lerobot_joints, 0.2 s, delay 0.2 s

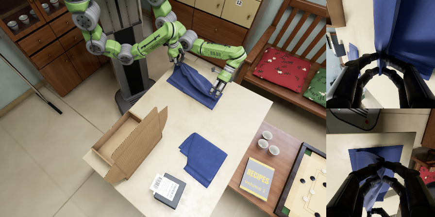R joints -59 -2 49 81 116 159 60, 296 206 125, 3 22 -97, -39 90 20, 1, tips 18 -3 146, 18 15 146, -18 10 146, -18 -7 146. L joints 29 16 36 50 92 -130 -38, 591 281 72, 26 -64 -72, -28 67 -69, 0, tips 18 6 146, 18 -10 146, -18 -8 147, -18 9 146. Torso joints 655. Base. Camera 1013 -285 995, -46 24 -86, 49 87 -2
{"right_j1.pos": -59.1, "right_j2.pos": -1.8, "right_j3.pos": 49.5, "right_j4.pos": 81.4, "right_j5.pos": 116.0, "right_j6.pos": 159.2, "right_j7.pos": 59.6, "right_grip.pos": 1, "right_thumb_x.pos": 17.6, "right_thumb_y.pos": -2.8, "right_thumb_z.pos": 146.3, "right_index_x.pos": 18.4, "right_index_y.pos": 14.5, "right_index_z.pos": 145.9, "right_middle_x.pos": -18.4, "right_middle_y.pos": 10.4, "right_middle_z.pos": 146.4, "right_ring_x.pos": -18.4, "right_ring_y.pos": -6.9, "right_ring_z.pos": 146.4, "left_j1.pos": 28.6, "left_j2.pos": 16.1, "left_j3.pos": 35.9, "left_j4.pos": 50.4, "left_j5.pos": 92.1, "left_j6.pos": -130.3, "left_j7.pos": -38.5, "left_grip.pos": 0, "left_thumb_x.pos": 18.4, "left_thumb_y.pos": 5.9, "left_thumb_z.pos": 146.2, "left_index_x.pos": 18.4, "left_index_y.pos": -9.8, "left_index_z.pos": 146.3, "left_middle_x.pos": -18.4, "left_middle_y.pos": -7.6, "left_middle_z.pos": 146.7, "left_ring_x.pos": -18.4, "left_ring_y.pos": 8.6, "left_ring_z.pos": 145.9, "t1.pos": 655.1, "forward.pos": 0.0, "left.pos": 0.0, "turn_left.pos": 0.0}

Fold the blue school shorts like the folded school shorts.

{"right_j1.pos": -61.4, "right_j2.pos": 5.8, "right_j3.pos": 36.1, "right_j4.pos": 83.6, "right_j5.pos": 124.0, "right_j6.pos": 151.1, "right_j7.pos": 69.6, "right_grip.pos": 0, "right_thumb_x.pos": 18.2, "right_thumb_y.pos": 23.9, "right_thumb_z.pos": 128.8, "right_index_x.pos": 18.4, "right_index_y.pos": -23.8, "right_index_z.pos": 122.3, "right_middle_x.pos": -18.4, "right_middle_y.pos": -28.3, "right_middle_z.pos": 120.9, "right_ring_x.pos": -18.4, "right_ring_y.pos": 30.6, "right_ring_z.pos": 119.9, "left_j1.pos": 30.5, "left_j2.pos": 18.3, "left_j3.pos": 32.9, "left_j4.pos": 48.0, "left_j5.pos": 92.4, "left_j6.pos": -130.3, "left_j7.pos": -42.8, "left_grip.pos": 0, "left_thumb_x.pos": 18.3, "left_thumb_y.pos": -20.9, "left_thumb_z.pos": 129.0, "left_index_x.pos": 18.4, "left_index_y.pos": 28.2, "left_index_z.pos": 120.5, "left_middle_x.pos": -18.4, "left_middle_y.pos": 30.3, "left_middle_z.pos": 119.9, "left_ring_x.pos": -18.4, "left_ring_y.pos": -28.8, "left_ring_z.pos": 120.5, "t1.pos": 655.2, "forward.pos": 0.0, "left.pos": 0.1, "turn_left.pos": 0.0}
